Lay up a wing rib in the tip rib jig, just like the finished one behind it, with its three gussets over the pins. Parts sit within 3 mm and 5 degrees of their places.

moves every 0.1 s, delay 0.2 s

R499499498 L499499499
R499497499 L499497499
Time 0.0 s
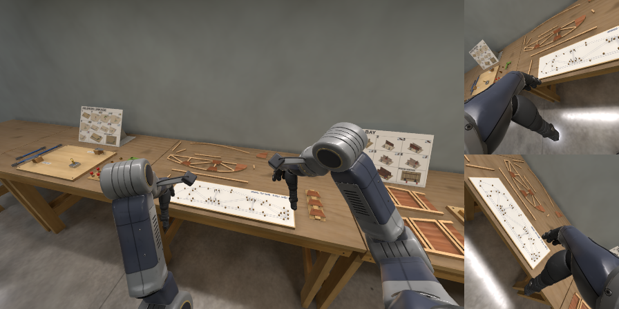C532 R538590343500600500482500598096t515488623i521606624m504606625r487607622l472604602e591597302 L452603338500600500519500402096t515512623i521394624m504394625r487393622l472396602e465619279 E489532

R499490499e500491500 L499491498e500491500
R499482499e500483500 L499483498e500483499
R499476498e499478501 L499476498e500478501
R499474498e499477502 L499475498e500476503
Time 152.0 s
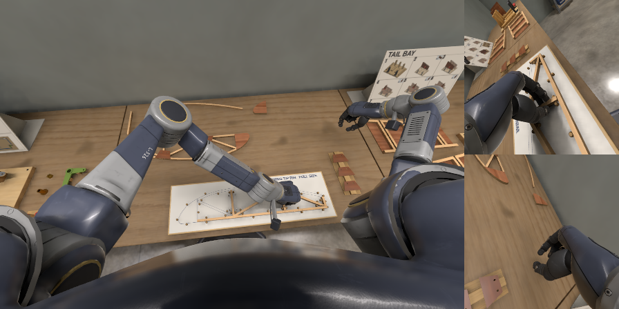C563 R615643353500600500429500570006t515532624i516562626m506544575r490540566l479539560e602607271 L550671284504600501401504488004t515465625i524447625m507446625r490457556l478459551e462580309 E494563

L499501498
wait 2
Lt501493498i499503499m499503498
Lt500498499i500501499m500501499
Lt500501500i500499500m500499500
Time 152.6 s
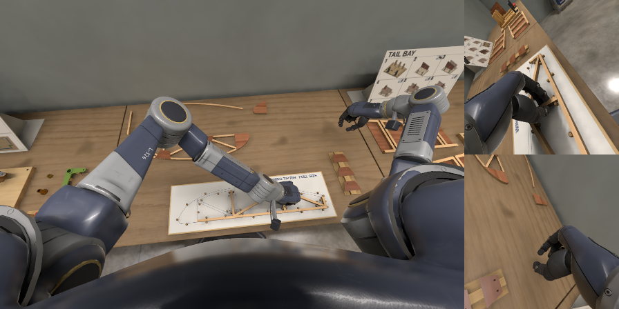C563 R615643353500600500429500570006t515532624i516562626m506544575r490540566l479539560e602607271 L550672283504600501401504488003t515465625i524446625m507446625r490457556l478459551e462581309 E494563

Lt500502500i500498500m500498500
Lt500504500i500497500m500497500
Lt500505500i500496500m500496500
Lt501507500i500493500m500493500r500502504l500501504
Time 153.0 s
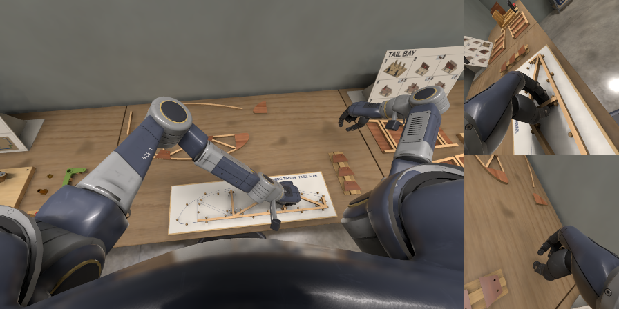C563 R615643353500600500429500570006t515532624i516562626m506544575r490540566l479539560e602607271 L550672283504600501401504488008t514467624i524444625m507443625r490457556l478459551e462581309 E494563

Lt501506500i500494500r500501504l500501503
Lt501505500r500502507l501502505
Ll500500503
Lr500500504l500500503
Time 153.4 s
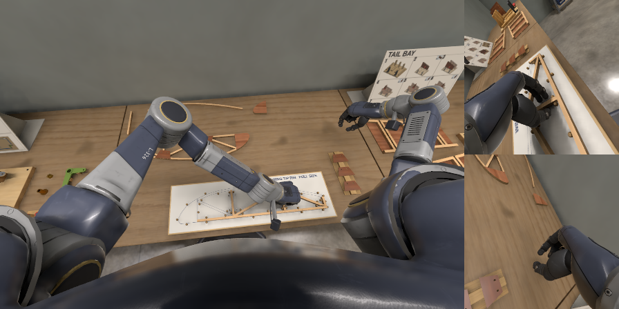C563 R615643353500600500429500570006t515532624i516562626m506544575r490540566l479539560e602607271 L550672283504600501401504488021t515473624i524437625m507437625r490459560l478460554e462581309 E494563

Lt500501500r500500502l500500503
Lr500500502l500500502
hold
Lt500500501r500500501l501501501
hold
Rt500495501i500506501m500500503 Lt500499500
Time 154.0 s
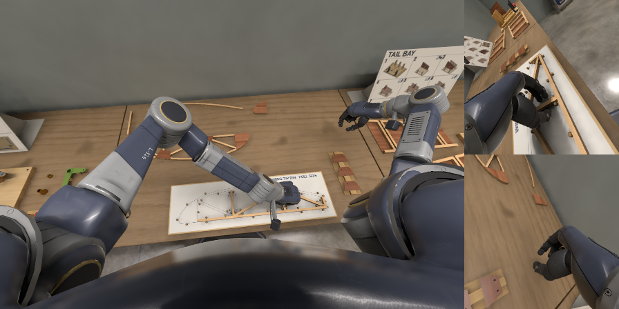C563 R615643353500600500429500570006t515532624i516562626m506544575r490540566l479539560e602607271 L550671283504600501401504488021t515473625i524437625m507436625r490460566l479461559e462581309 E494563

Rt500482503i499520502m499504520
Rt500469502i502531501m499525542
Rt500465498i504532498m500548543 Lt499499500
Rt500474496i507523496m501556526
Rm501532508 Lt499498500
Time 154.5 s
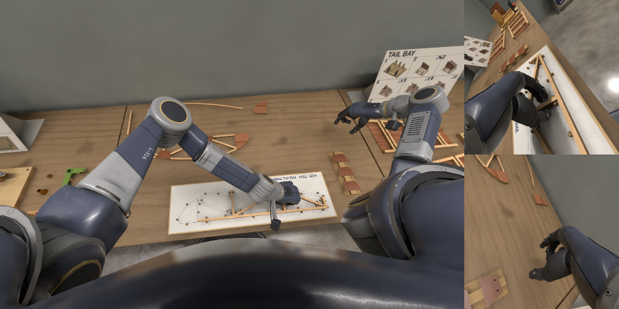C563 R615643353500600500429500570064t515502626i518594627m505568618r490540566l479539560e602607271 L550672283504600501401504488021t515473624i524437625m507436625r490460566l479461559e462580309 E494563

Ri504504498m501518500
hold
hold
Rt500503501i500498500m500495500 L500491499t500499500
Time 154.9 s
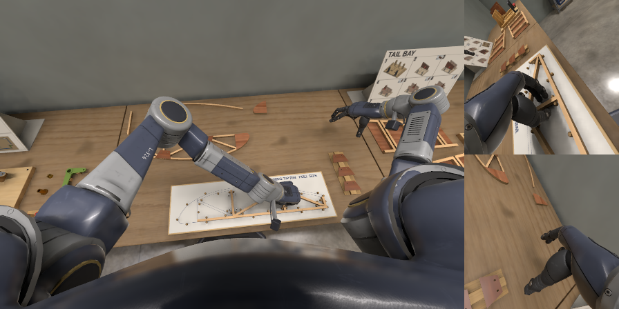C563 R615643353500600500429500570096t515488623i523602626m506605625r490540566l479539560e602607271 L550672283504600501401504488020t515472624i524437625m507436625r490460566l479461559e462580309 E494563

Rt500504501i500498500m500495500 L499481499
Ri500499499m500495500 L495469501500503500500t500499500
Rt500504500i501502498m500497500 L490464502500506500500e498456510
Ri501504498 L479476506500511500500
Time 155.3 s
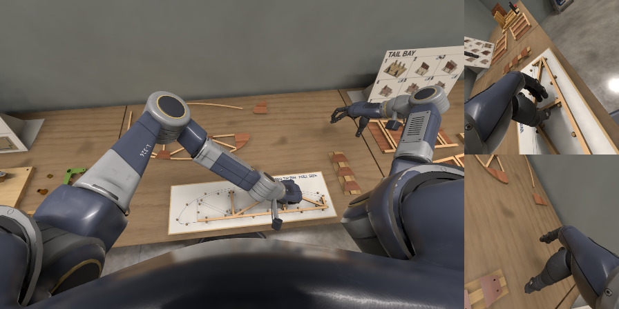C563 R615643353500600500429500570091t515492624i523595627m506601625r490540566l479539560e601607271 L550664284504600501401504490019t515471624i524437625m507436625r490460566l479461559e461574311 E494563

R498499499 L470493511500515500500
R494500500500498500500t500503501i500507498m500498500 L466500513500517500500
R489501502500497500500t500500501i500505498m501500500 L466501514500517500500
R483502504500495500500t500499500m500501500 L467501513500516501500
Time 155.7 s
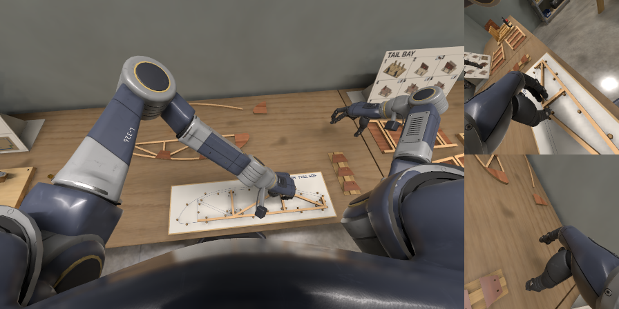C563 R614644353500600500428500569087t515495624i523596627m506599625r490540566l479539560e601607271 L539658288504600501401504511018t515470624i524437625m507436625r490460566l479461559e457557314 E494563

R478502505500493500500m500501500 L469501512501515501500e504474497
R474503506500492500500 L469500511500515500500e489488500
R470505506500491500500i500503499 L465500513500516500500e478495502
R467505506501491500500i501504498 L462499514500517501500e476497501
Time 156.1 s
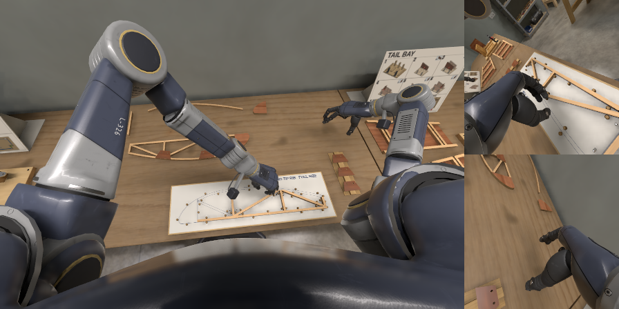C563 R605646356500600500422500562088t515494624i523596627m506599625r490540566l479539560e599608273 L525659294505600500406504534018t515470624i524437625m507436625r490460566l479461559e455546314 E494563

R468504507501491500500 L462498513500517501500
R469505507500490500500 L463498512500517501500e477499500
R469504507500490500500 L464498514501518500500e473504500
R468506506500491500500 L464500513500518500500e473508500
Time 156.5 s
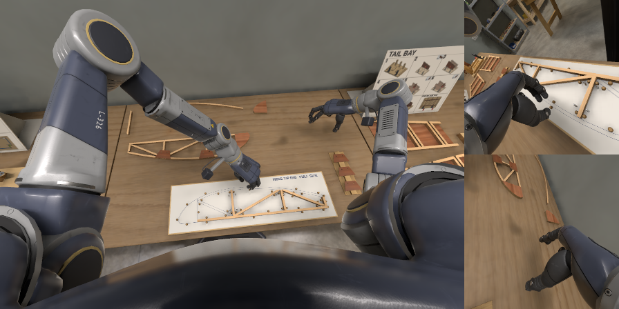C563 R592647359500600500413500550088t515494624i524595627m506599625r490540566l479539560e596609277 L509657301504600500418503557018t515470624i524437625m507436625r490460566l479461559e444544314 E494563

R468506505500491500500i500503499 L464500512500517500500e475510499
R468506505500491500500i500505498 L464500512501517500500e476511497
R469507506500490500500i500505498 L464501511501517501500e477514496
R470505507501490500500e492496515 L465500512500517501500e479514496
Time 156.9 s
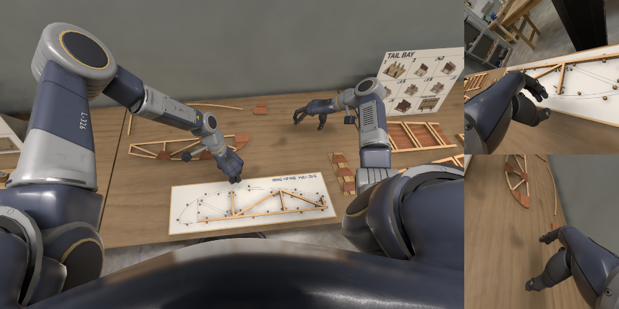C563 R578651362500600500407500537088t515494624i523595627m506599625r490540566l479539560e593609281 L493658307504600499436503577018t515470624i524437625m507436625r490460566l479461559e432548313 E494563

R470505507501491500500 L466500512500518500500e481515496
R470507507500491500500i500503499e490493516 L466501512500518500500e482516496
R469506507500491500500i500505498 L466501512500517501500e484517495
R469503508501491500500i500505498e487490518 L466500513501517501500e486515495
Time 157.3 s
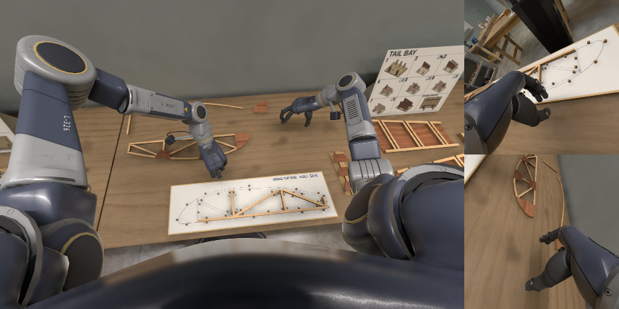C563 R565653366501600500403501523088t515494624i523595627m506599625r490540566l479539560e589608288 L478657312504600499459503591018t515470624i524437625m507436625r490460566l479461559e422553311 E494563

R469506505500490501500i501505498 L466500511501517500500e486516494
R470505506500490501500e485489519 L466499513501517500500e489513495
R469509505500491500500i501503499 L466502512500517501500
R471509507501492500500i500504498 L466500513500518501500e496507498
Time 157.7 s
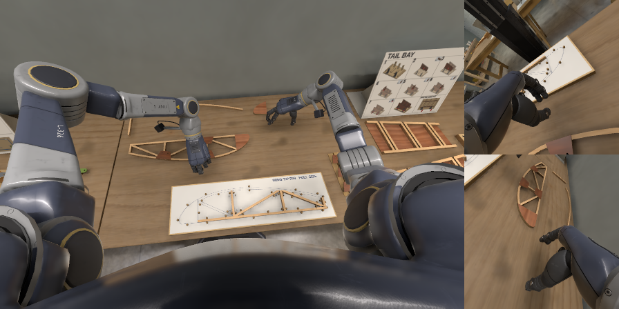C563 R552658370500600500400500508088t515494624i523596627m506599625r490540566l479539560e584606295 L463659319503600499484502599018t515470624i524437625m507436625r490460566l479461559e416561308 E494563

R475511507501493500500e482491518 L466498513501518500500e494507496
R483514503500495500500 L467500511501517500500
R492512501 L466499512501517501500
R498509498i500504499 L465500512501517501500
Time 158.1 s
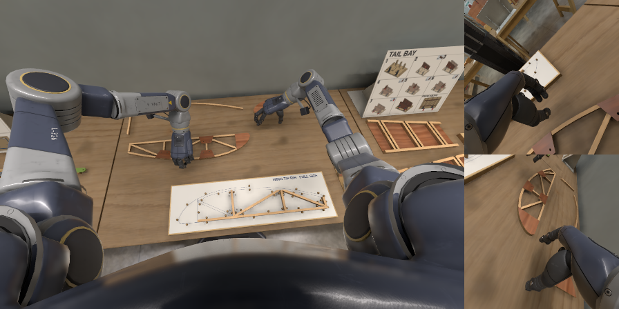C563 R541662372500600500400500498088t515494624i523595627m506599625r490540566l479539560e577603302 L448658324503600499511501599018t515470624i524437625m507436625r490460566l479461559e413562306 E494563

Ri501505498 L466500512500517501500e496504497
R501500499 L467501512500518501500
R500500499i501503499 L468500512501518500500e496503498
R499499499500499500500i500504498 L467499512501517500500
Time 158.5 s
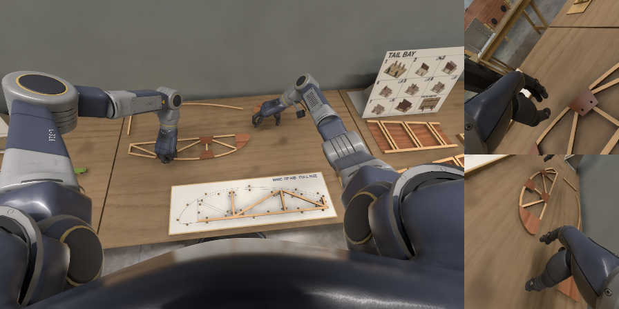C563 R541665373500600500400500497089t515494624i524596627m506599625r490540566l479539560e576603302 L432659330502600498537501593018t515470624i524437625m507436625r490460566l479461559e411563306 E494563

Ri500503499 L465500511501517501500e492503496
R500499498i500504498 L465500512501517501500
Ri500503499 L466500513500517500500e493504495
Ri500505498 L466500514501517500500e491507493
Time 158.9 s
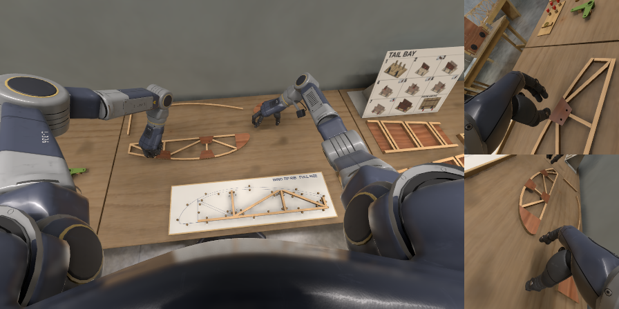C563 R541664373500600500400500497088t515494624i523595627m506599625r490540566l479539560e576603302 L418658336501600499560500580018t515470624i524437625m507436625r490460566l479461559e407561303 E494563

L466502512501517501500
L466501512501518501500e490504493
L467499512501518500500e488506491
Ri501503499 L467498512501517500500
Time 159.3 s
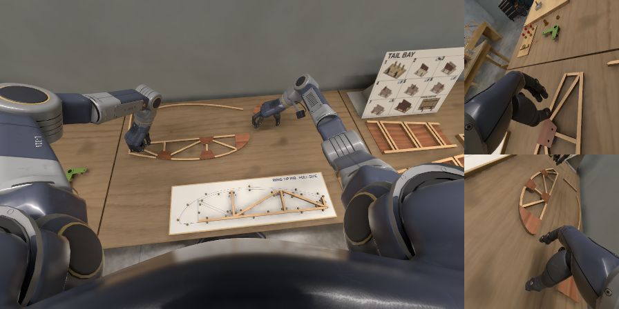C563 R541665373500600500400500497088t515494624i523596627m506599625r490540566l479539560e576603302 L402659343501600499580500561018t515470624i524437625m507436625r490460566l479461559e403564300 E494563

Ri501504498 L466499512501517501500
L466501512501517501500e491504493
L466499513501517500500e488508489
L466501513501517500500
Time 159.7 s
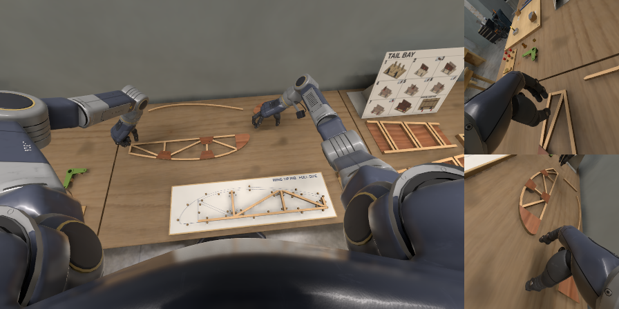C563 R541665373500600500400500497088t515494624i524595627m506599625r490540566l479539560e576603302 L387660349500600499593500538018t515470624i524437625m507436625r490460566l479461559e398564296 E494563

L467506511501516500500
L476512506501512500500
Ri500504499 L489515501501506501500
Ri500505498 L499513499
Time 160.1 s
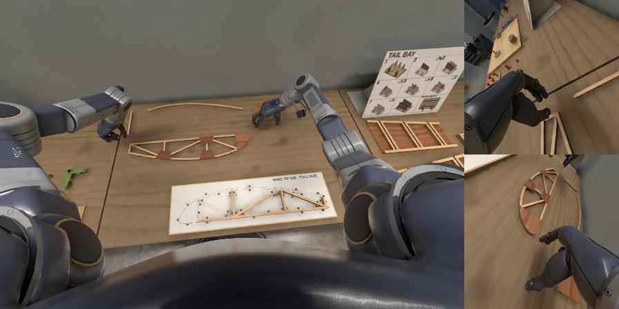C563 R541665373500600500400500497088t515494624i524595627m506599625r490540566l479539560e576603302 L373662354501600499599499515018t515470624i524437625m507436625r490460566l479461559e394567292 E494563

L502506499
Ri500503499
Ri500504498
Ri500503499
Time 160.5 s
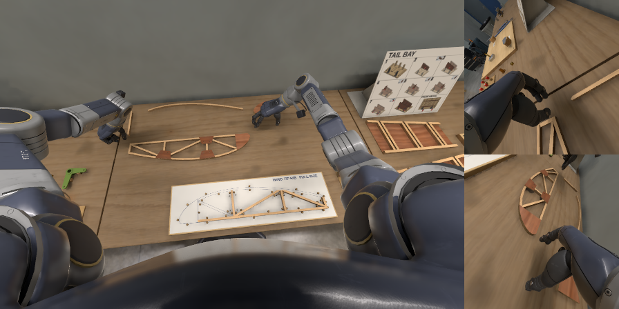C563 R541665373500600500400500497088t515494624i523596627m506599625r490540566l479539560e576603302 L373666354500600500599500514018t515470624i524437625m507436625r490460566l479461559e395570292 E494563

Ri501504498
Ri501503499 L501499499
Ri501505498 L502498499
Ri500505498
L501499499
hold
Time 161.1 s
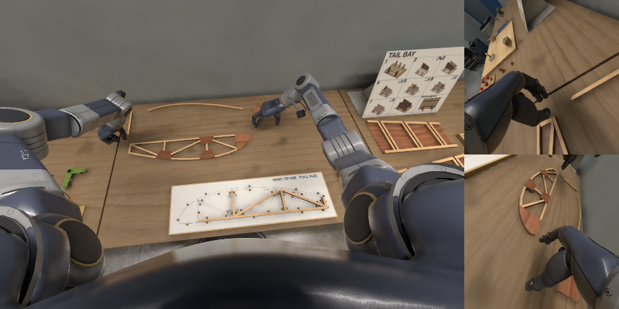C563 R541665373500600500400500497088t515494624i524595627m506599625r490540566l479539560e576603302 L373666354500600500599500514018t515470624i524437625m507436625r490460566l479461559e395569293 E494563

hold
Ri500503499 B503500500
Ri501504498 B511500500
B522500500
B532500500
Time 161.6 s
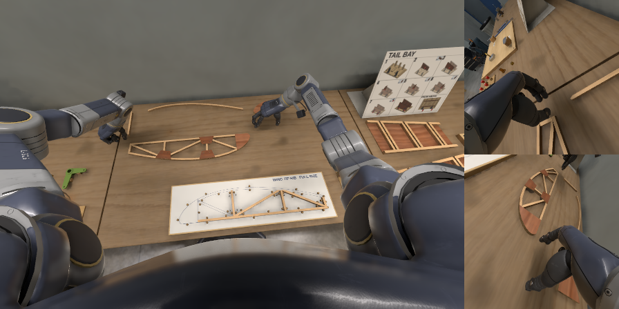C563 R541665373500600500400500497088t515494624i523595627m506599625r490540566l479539560e576603304 L373666354500600500599500514018t515470624i524437625m507436625r490460566l479461559e395570295 E494563

Ri500505498 B540500500
B543500499
B543500499
L501497496500500500500 B538500500
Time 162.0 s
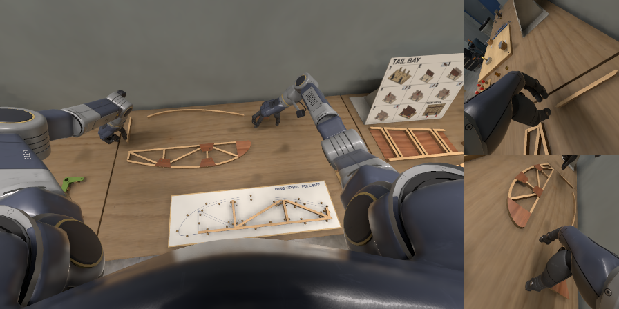C563 R541665373500600500400500497088t515494624i523595627m506599625r490540566l479539560e575603306 L373666354500600500599500514018t515470624i524437625m507436625r490460566l479461559e396570296 E494563

Ri500503499 B531500500
Ri501505498 B521500500
Ri501505498 B510500500
hold
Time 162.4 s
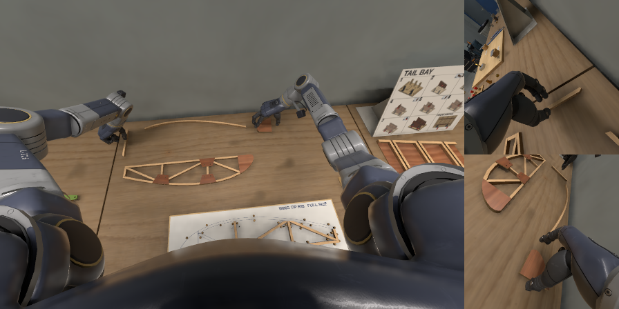C563 R541665372500600500400500497088t515494624i523595627m506599625r490540566l479539560e577603301 L374666353500600500599500514018t515470624i524437625m507436625r490460566l479461559e395569292 E494563

hold
Ri500503499
Ri500504498
Ri500503499
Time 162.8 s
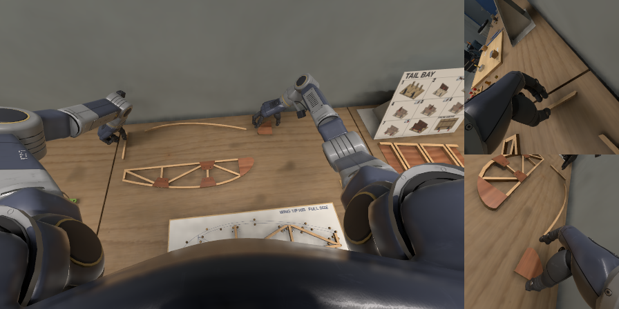C563 R541665372500600500400500497088t515494624i524596627m506599625r490540566l479539560e576603302 L373665353500600500599500514018t515470624i524437625m507436625r490460566l479461559e395569293 E494563

Ri500505498
hold
hold
Ri500503499
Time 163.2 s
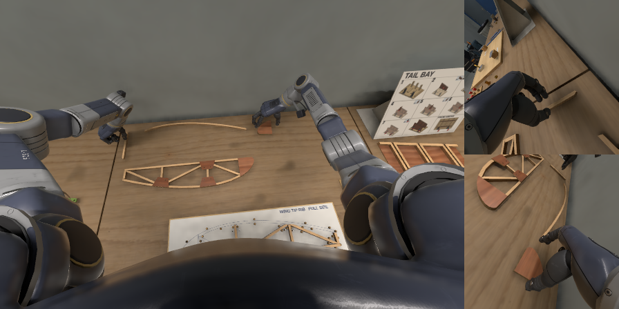C563 R541665373500600500400500497088t515494624i523595627m506599625r490540566l479539560e576603302 L373666353500600500599500514018t515470624i524437625m507436625r490460566l479461559e395569292 E494563

Ri501505498 Lt500502500i500498500m499498500
R500501499i501505498 L501502499
R500504499 L501506498t500501500e502509499
R500507497 L500509496
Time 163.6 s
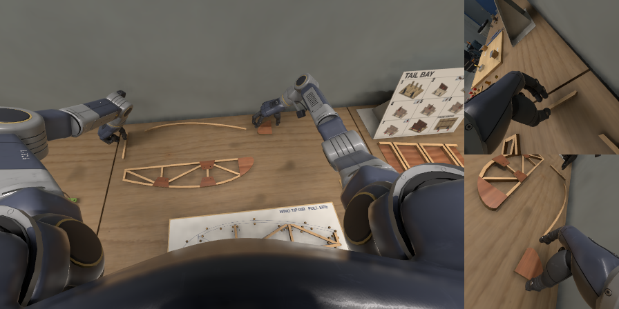C563 R541665373500600500400500497088t515494624i523595627m506599625r490540566l479539560e576603303 L373666354500600500599500514020t515471624i524436625m506435625r490460566l479461559e395570293 E494563

R500510495i500503499 L499512493e501514496
R500512494i500504498 L500514494
R501512495 L500515496
R501512496 L500512498
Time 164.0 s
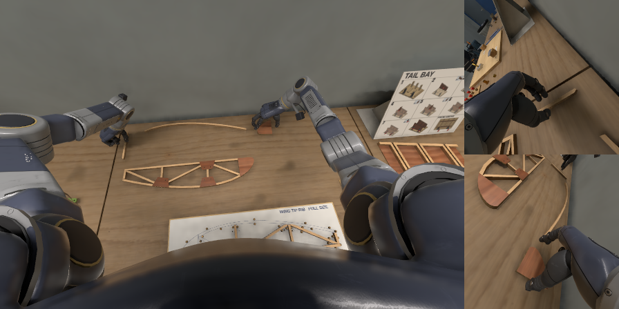C563 R541669372500600500400500496088t515494624i523595627m506599625r490540566l479539560e575604302 L373671352500600500599500514022t515472624i524435625m506434625r490460566l479461559e396575291 E494563

R500512498 L500508498
R500510499i500504499 L501504498
R500506499i500505498
R500502498
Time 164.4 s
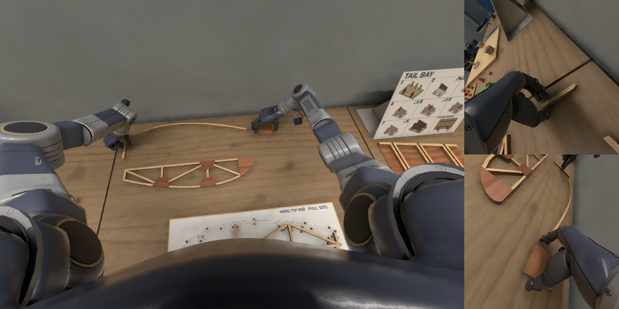C563 R541675371500600500400500497088t515494624i523595627m506599625r490540566l479539560e573605302 L373676351500600500599500514022t515472624i524435625m506434625r490460566l479461559e397578291 E494563

R500500498i501503499
Ri501504498
Ri501503499
Ri500504498
Ri500503499
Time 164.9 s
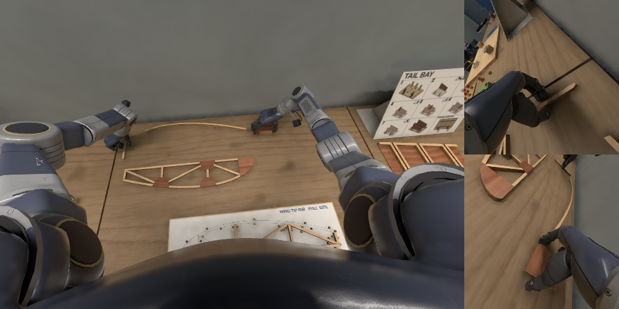C563 R540676371500600500400500497088t515494624i523595627m506599625r490540566l479539560e573605302 L373676351500600500599500514022t515472624i524435625m506434625r490460566l479461559e397578291 E494563

R501499499i500505498
hold
R501498498
Ri500503499
Ri501505498
Ri501505498
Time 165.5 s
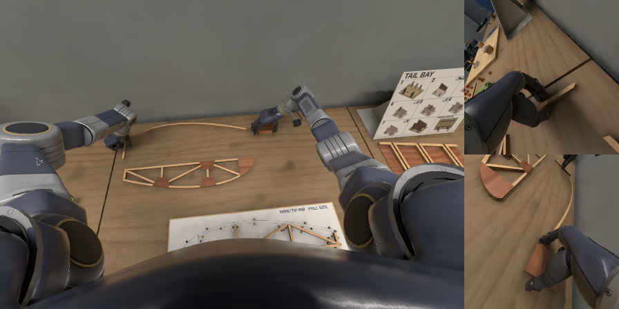C563 R541676371500600500400500497088t515494624i523596627m506599625r490540566l479539560e573605302 L373676351500600500599500514022t515472624i524435625m506434625r490460566l479461559e397578291 E494563

R500500499 L500499499
L499500499501500500500
R500500500i500503499
Ri500504498
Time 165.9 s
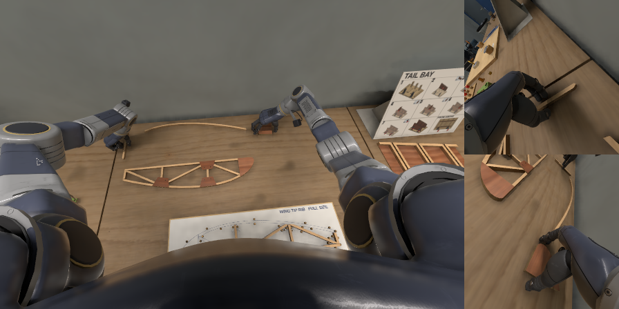C563 R541677371500600500400500497088t515494624i524596627m506599625r490540566l479539560e573605302 L373676351500600500599500514022t515472624i524435625m506434625r490460566l479461559e397578291 E494563

Ri500503499
Ri500505498
hold
Rt500506500i500504498m500495500 Lt500494500i500505500m500505500
Ri500504498
Rt500505500m500495500 Lt500495500i499505500m500505500
Rt500505500i501504498m500495500 Lt500495500i499505500m500505500
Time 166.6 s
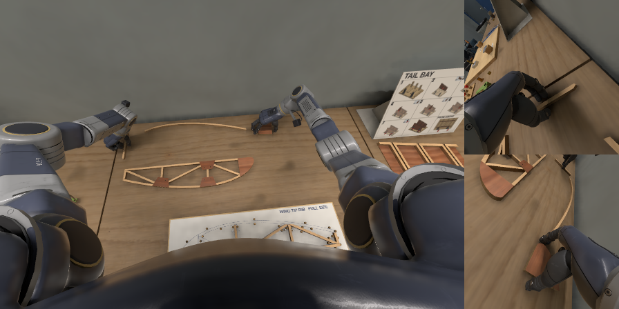C563 R541677371500600500400500497083t515498624i523595627m506596625r490540566l479539560e572604303 L373677351500600501599500514016t515469624i524437625m506437625r490460566l479461559e397578291 E494563

Rt500505500i501504498m500495500 Lt500496500i500505500m500505500
Rt500505500i501504498m500495500 Lt500495500i500505500m500505500
Rt500505500i500509498m500495500 Lt500500499i500502500
Rt500505500m500495500 Lt501495498i499502499m500502499
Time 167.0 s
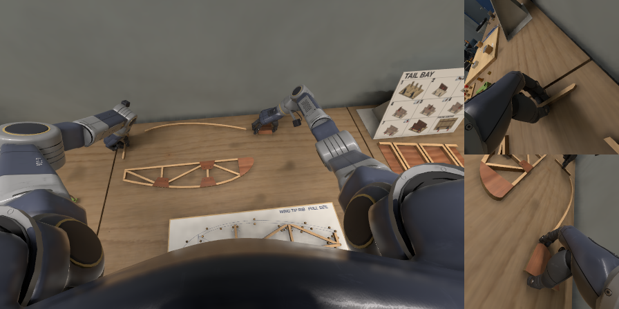C563 R541677371500600500400500497074t515504624i523595627m506590625r490540566l479539560e572604303 L373677351500600501599500514006t515464625i524443626m506443626r490460566l479461559e397578291 E494563

Rt500502500i500506498m500499500 Lt501490496i499503498m500503497r500500497l500500498
Rt500507500i500501500m500497500r500500499l500500498 Lt501488496i499504498m500503497
Rt500510500i500498500m500495499r500500497 Lt501490497m500504498r500500497l501500497
Ri500499500l501500497 Lr500500497
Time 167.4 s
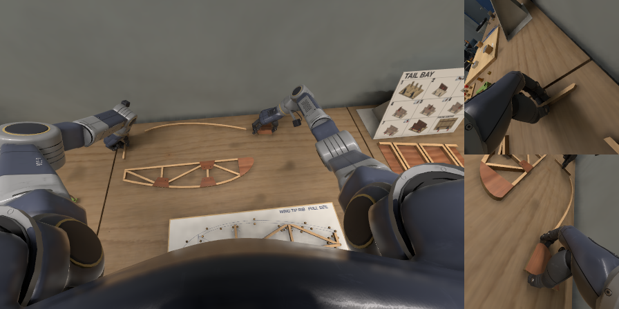C563 R541677371500600500400500497074t515506624i523600626m506589625r490540566l479539560e572604303 L373677351500600501599500514004t515463624i524444625m506444625r490460564l479461558e397578291 E494563

Rt500510500i500498500m500493499r500500497 Ll501499497
Ri500497501m500492500r500500497l501501497 Lr500500497
Rt500507500m500492500
Rt500506499i500497500m500493499r500500497l500500498 Lr500499497l500500498
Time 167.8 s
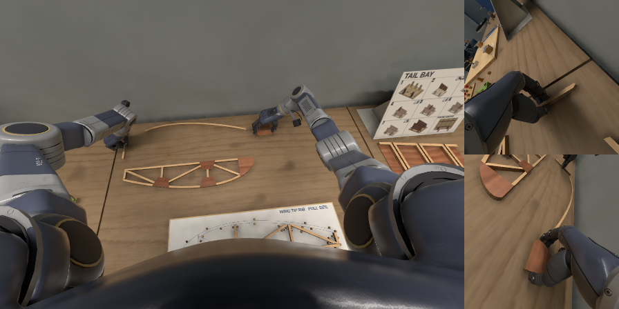C563 R541677371500600500400500497065t515512625i523598626m506586625r490540562l479539556e572604303 L373677351500600501599500514004t515462624i524443625m506443625r490460561l479460555e397578291 E494563

Rt500507499i500496499l500500498
Rt500506499i500496499m500497500r500501497l500500498
Rt500506499i500497499m500496500l500501498 Lr500499498l500499499
Rt500505500i500497500m500495500r499501498
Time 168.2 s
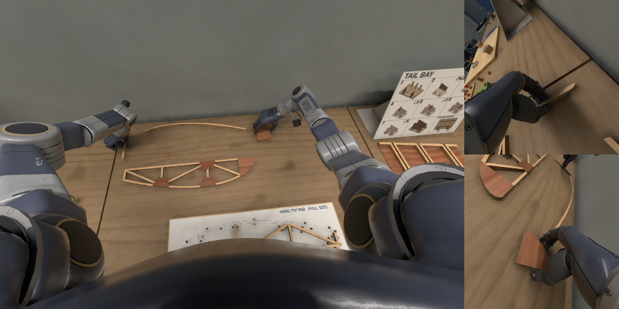C563 R541677371500600500400500497051t516519624i523593626m506579624r491540559l479540553e572604303 L373677351500600501599500514004t515462624i524443625m506443625r490459558l479460553e397578291 E494563

Rt500505500i500496500m500495500r499501499l500501499
Rt500505500i500496500m500496500 Lr499499499l500499499
Ri500496500m500496500r500501499l500501499
Rt500505499i500496499m500496499r500501499
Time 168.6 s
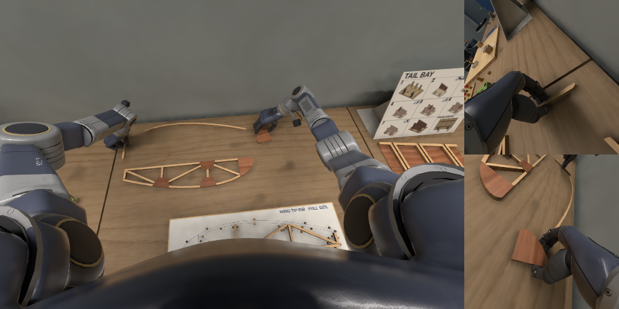C563 R541677371500600500400500497041t516525624i523588626m506574624r490541557l479541552e572604303 L373677351500600501599500514004t515462624i524443625m506443625r490458557l479459552e397578291 E494563

Rt500505499m500496499r500502499
Rt500502500m500498500r500501500
Rt499490502i501504501m500508502r500500503l500499501
Rt499474502i501510500m500521502r500497505l501498505
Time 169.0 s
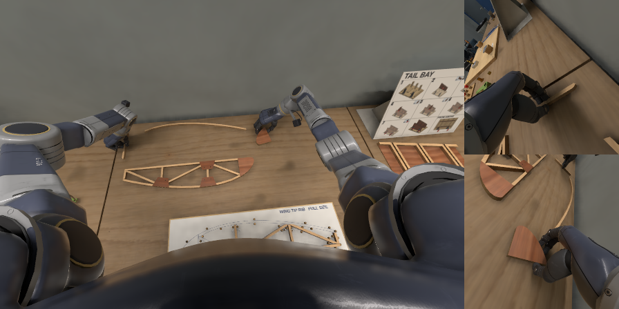C563 R541677371500600500400500497031t516530623i523583625m506569624r490543556l478542551e572604303 L373677351500600501599500514004t515462624i524443625m506443625r490458556l478458551e397578291 E494563

Rt500470501i500511500m500525501r500498508l501498508
hold
Rt500490499r500500504l500499504
Ri500501500r500500502
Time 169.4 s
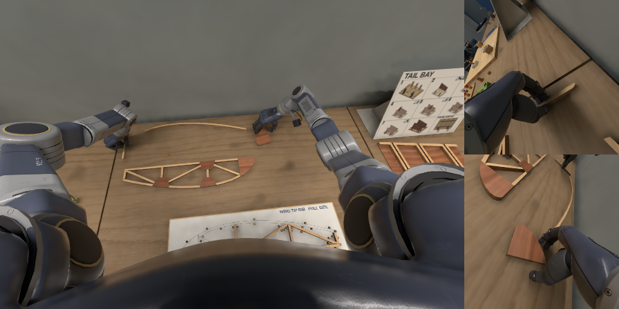C563 R541677371500600500400500497074t515504625i524594625m506592626r490540563l479540557e572604303 L373677351500600501599500514004t515462624i524443625m506443625r490458556l478458551e397578291 E494563

hold
R501497498
R501494498
R501489497
